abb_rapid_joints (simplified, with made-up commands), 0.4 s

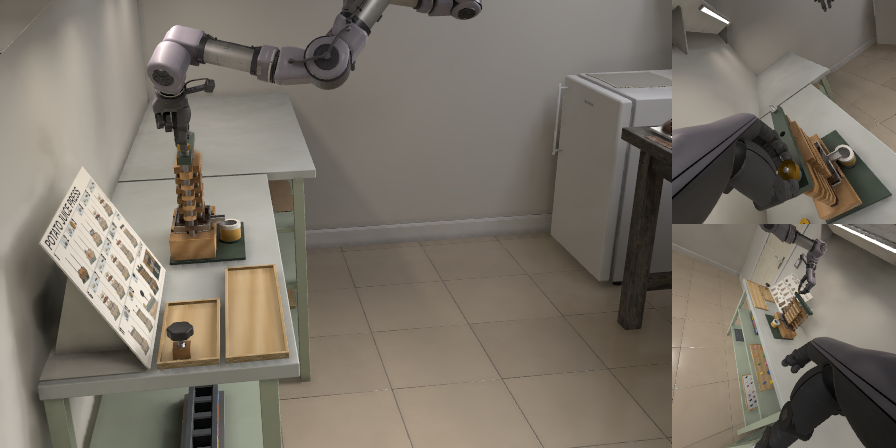R joints -16 50 129 72 -71 -40, 348 -301 329, 0 0 -100, 38 93 0, 96, tips 15 -10 124, 26 103 125, 5 104 125, -11 40 66, -27 37 59. L joints 26 29 74 61 -89 -67, 539 393 285, 0 -1 -100, -45 89 -1, 21, tips 15 -28 124, 22 -65 125, 5 -62 124, -12 -43 56, -28 -40 51. Torso joints 710. Base. Camera -217 1913 757, 24 -90 -37, -97 -25 -2
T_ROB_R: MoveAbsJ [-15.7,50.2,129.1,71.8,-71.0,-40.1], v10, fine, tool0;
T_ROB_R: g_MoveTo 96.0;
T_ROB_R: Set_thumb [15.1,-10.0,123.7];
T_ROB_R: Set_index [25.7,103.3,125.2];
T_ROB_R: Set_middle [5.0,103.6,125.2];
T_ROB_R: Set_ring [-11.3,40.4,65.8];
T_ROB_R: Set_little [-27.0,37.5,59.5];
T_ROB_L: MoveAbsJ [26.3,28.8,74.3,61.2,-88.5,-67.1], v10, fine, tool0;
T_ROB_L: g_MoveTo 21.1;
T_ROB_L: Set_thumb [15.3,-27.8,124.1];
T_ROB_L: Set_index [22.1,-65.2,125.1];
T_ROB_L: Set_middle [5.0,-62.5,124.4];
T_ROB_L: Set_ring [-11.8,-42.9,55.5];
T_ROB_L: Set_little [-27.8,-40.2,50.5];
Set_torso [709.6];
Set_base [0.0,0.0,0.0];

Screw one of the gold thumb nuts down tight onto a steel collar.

T_ROB_R: MoveAbsJ [-15.8,50.3,129.2,71.8,-70.9,-40.1], v10, fine, tool0;
T_ROB_R: Set_thumb [15.0,-10.0,124.0];
T_ROB_R: Set_index [25.9,103.3,125.4];
T_ROB_R: Set_middle [5.0,103.8,125.2];
T_ROB_R: Set_ring [-11.4,40.4,65.9];
T_ROB_R: Set_little [-27.1,37.8,59.1];
T_ROB_L: MoveAbsJ [21.8,29.7,80.5,59.2,-82.5,-55.8], v80, fine, tool0;
T_ROB_L: g_MoveTo 24.6;
T_ROB_L: Set_thumb [15.1,-25.7,124.2];
T_ROB_L: Set_index [22.3,-67.1,125.0];
T_ROB_L: Set_middle [5.0,-63.5,124.4];
T_ROB_L: Set_ring [-11.6,-42.2,56.1];
T_ROB_L: Set_little [-27.6,-40.3,50.5];
